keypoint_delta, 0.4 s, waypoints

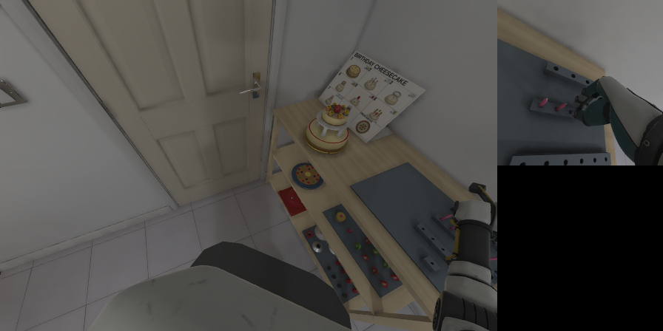R 738 626 180, 0 100 0, 100 0 9, 0, tips 16 39 125, 23 53 126, 6 54 126, -10 41 66, -21 39 60. Base. Camera 696, 0 80 60, 100 0 0

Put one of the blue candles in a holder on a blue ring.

R503421509502500501493500499t500503499i500501500m500497498r500500498l500500499 B500500500
